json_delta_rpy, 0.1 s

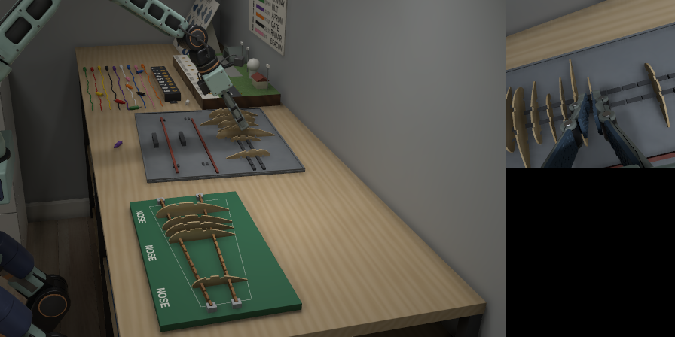R 711 146 918, 49 -3 -87, -6 -100 0, 8. Base. Camera 250 -1455 1537, 27 87 -42, 96 -28 3

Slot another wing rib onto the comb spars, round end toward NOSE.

{"arm": {"position": {"x": 0.1, "y": -0.4, "z": -6.7}, "grip": 0.07}}
